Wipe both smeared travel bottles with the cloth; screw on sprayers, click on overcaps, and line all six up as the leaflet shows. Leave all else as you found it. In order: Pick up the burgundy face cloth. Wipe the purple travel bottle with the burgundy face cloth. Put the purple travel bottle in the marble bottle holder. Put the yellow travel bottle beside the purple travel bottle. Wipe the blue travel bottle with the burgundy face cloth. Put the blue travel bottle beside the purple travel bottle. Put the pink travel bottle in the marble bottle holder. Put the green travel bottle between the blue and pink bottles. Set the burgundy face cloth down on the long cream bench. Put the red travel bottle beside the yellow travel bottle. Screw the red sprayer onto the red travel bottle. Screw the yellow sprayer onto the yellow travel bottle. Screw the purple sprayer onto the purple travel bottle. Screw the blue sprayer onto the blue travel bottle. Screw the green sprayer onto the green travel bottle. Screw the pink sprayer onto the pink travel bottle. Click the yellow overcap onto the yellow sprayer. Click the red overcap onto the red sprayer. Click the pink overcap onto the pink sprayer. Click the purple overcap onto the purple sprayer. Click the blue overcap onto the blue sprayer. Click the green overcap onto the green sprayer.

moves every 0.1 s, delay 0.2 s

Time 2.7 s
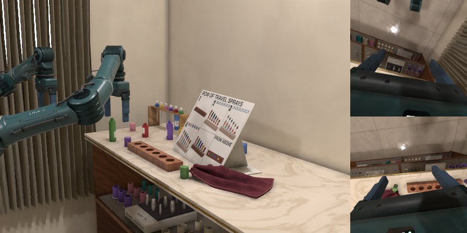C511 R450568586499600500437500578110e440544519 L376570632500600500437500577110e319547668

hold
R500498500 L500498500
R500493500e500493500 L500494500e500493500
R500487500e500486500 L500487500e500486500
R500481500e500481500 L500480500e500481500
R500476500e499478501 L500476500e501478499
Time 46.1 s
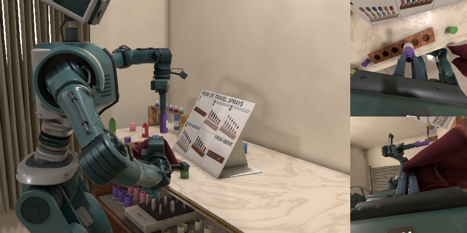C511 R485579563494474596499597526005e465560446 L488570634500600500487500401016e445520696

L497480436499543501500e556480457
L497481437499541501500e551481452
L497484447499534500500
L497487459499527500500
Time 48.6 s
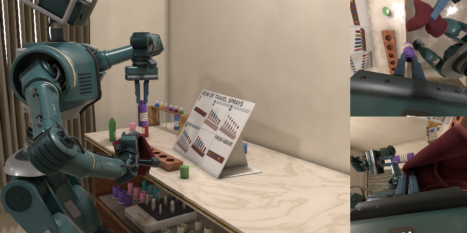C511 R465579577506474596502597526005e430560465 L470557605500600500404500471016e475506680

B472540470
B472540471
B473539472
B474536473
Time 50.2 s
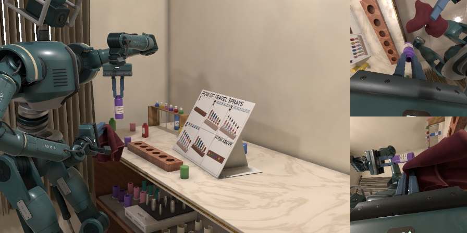C511 R433579612530474592508597524005e372560511 L445557638500600500400500495016e469506709

hold
hold
hold
hold
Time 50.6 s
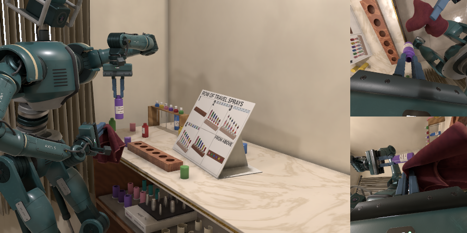C511 R434579612530474592508597524005e372560511 L445557637500600500400500495016e469506709

hold
hold
hold
hold
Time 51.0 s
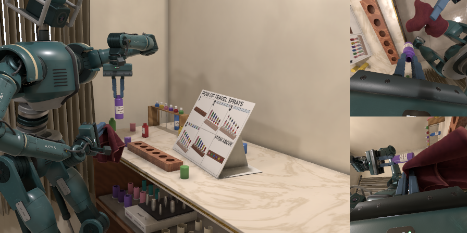C511 R434579612530474592508597524005e372560511 L445557638500600500400500495016e469506709

hold
hold
hold
hold
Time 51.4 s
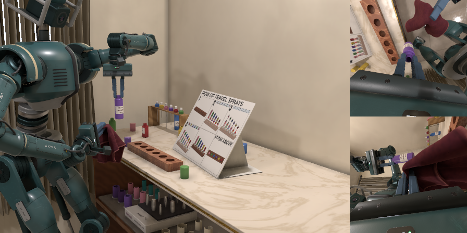C511 R434579612530474592508597524005e372560511 L445557638500600500400500495016e469506709

hold
R501499502
R507496511500499500500
R513492521500498500500 L500500500500500501500
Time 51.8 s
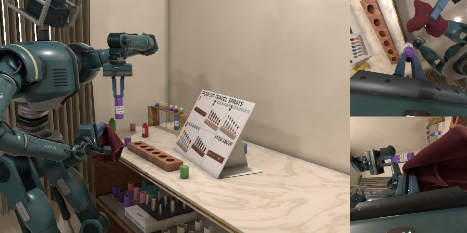C511 R434579612530474592508597524005e372560511 L445557638500600500400500495016e469506709

R518490531500497499500
R520490537500497499500 L500500500501500501500
R517492535500497500500 L500500500501500501500
R511495528 L500501500500498501500
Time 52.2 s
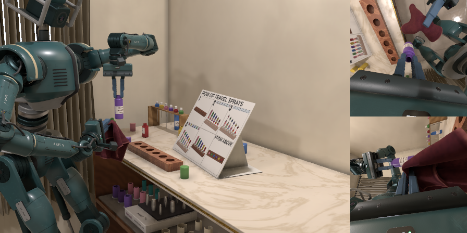C511 R438576620527474593507597525005e379563514 L445557638499600500400499495016e469506709

R505494515500499500500 L500504500500489501500
R502491505 L500508500500480501500
R500485500 L500515499500475500500
R499481500 L500519500500473500500
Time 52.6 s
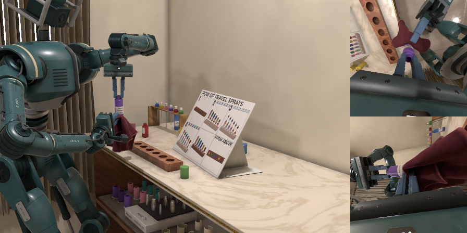C511 R443573632524474594507597525005e389568520 L445557638498600501401498489016e469507709

R500486500 L500513500500473500500e500500503
R500496500 L500503500499473500500e498495504
R500509500 L500491499499473500500
R500517500e501505504 L500483500500473501500
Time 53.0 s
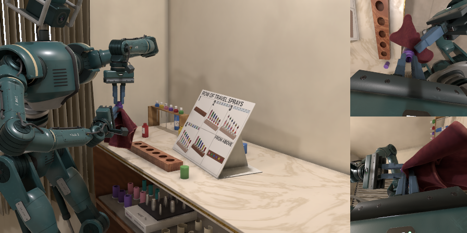C511 R443567632524475594507597525005e389566519 L445564638498600501412498453015e469508709

R500518500 L501482500500473501500
R500512501 L500487500500474500500
R500502501 L500498500500474500500e496490501
R500493500 L500507499500474501500
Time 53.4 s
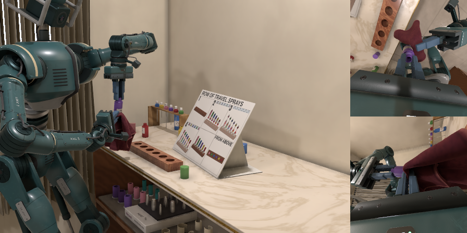C511 R444572631524474594507597525005e389567520 L445558638498600499437498423015e468504711

R500485500 L500515499499473501500
R500481501 L500519500499474500500
R500485501 L500514500499473500500
R499494501 L500504499499473500500
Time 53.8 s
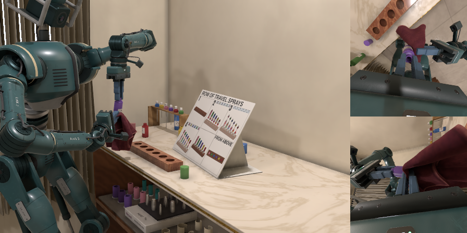C511 R443571631524475594507597525005e389567519 L445560638498600499470499404015e467501711

R500508501 L500491498499474501500e496490502
R500517501 L500482499499474501500e493485502
R500518501 L500481498499473500500e493484502
R500513502 L500487498498473500500
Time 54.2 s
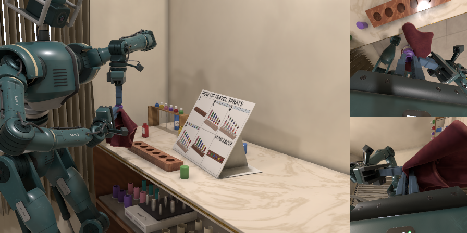C511 R443568631524474594507597525005e389566519 L445562638499600499509499400015e466501711

R500503502 L500497498498474501500
R500494502 L500505498498473501500
R500485502 L500514498498473500500
R500481501 L500519499499473500500e501500498
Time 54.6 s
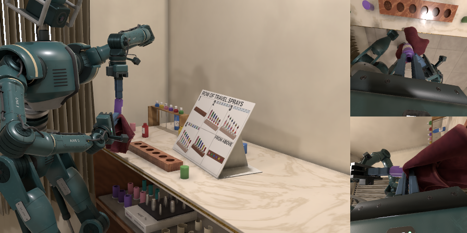C511 R443573631524474594507597525005e389568520 L445557638500600499546499411015e464496711

R500486501 L500514500499474501500e499498498
R500495501 L499504499499474500500
R500508500 L499491500499473500500
R500516500 L500482500500473500500
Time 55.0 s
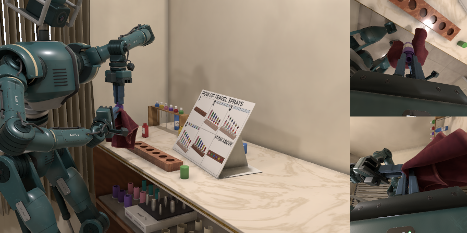C511 R443568631524475594507597525005e389566519 L445563638501600498576498435015e464495711

R500518501 L500482499500473501500
R500512501 L500488499500474501500e493487500
R500502501 L500497500499474501500
R500494501 L500506500499473500500
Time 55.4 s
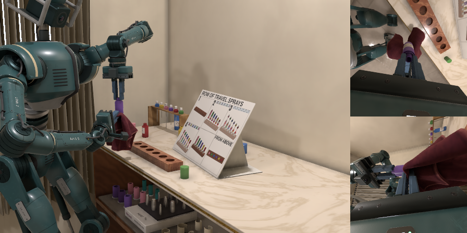C511 R444572631524474594507597525005e389568520 L445558638502600499595498470015e462491711

R500485500 L499515500500473500500
R500480500 L500519499500473501500
R500486500 L500514499499474501500e500498496
R500496500 L500504500499474500500e496492497
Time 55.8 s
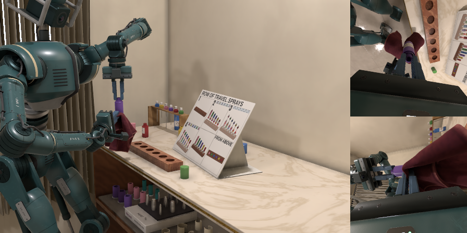C511 R443571632524474594507597525005e389567520 L445560638502600499600498508015e461488710

R500508500 L499491500500473500500e493487499
R500517501 L499482500500473501500e490486501
R500518501e501505503 L500482500500474501500
R500512501 L500488500500474500500
